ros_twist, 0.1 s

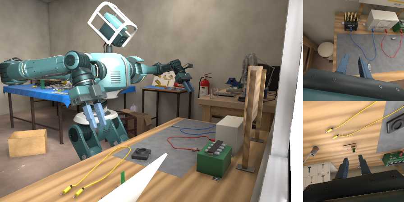R 428 -493 190, 42 -1 -91, -1 100 -2, 30. L 414 326 216, 62 -17 -77, -27 -96 0, 30. Base. Camera 903 -958 375, -51 84 -17, 85 52 2

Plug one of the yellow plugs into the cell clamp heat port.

right_twist: {linear: {x: -0.004, y: -0.052, z: -0.057}, angular: {x: 0.04, y: -0.15, z: -0.62}}
right_gripper: {position: 0.030}
left_twist: {linear: {x: 0.000, y: 0.000, z: 0.000}, angular: {x: 0.00, y: 0.00, z: 0.00}}
left_gripper: {position: 0.030}
cmd_vel: {linear: {x: 0.000, y: 0.000}, angular: {z: 0.00}}
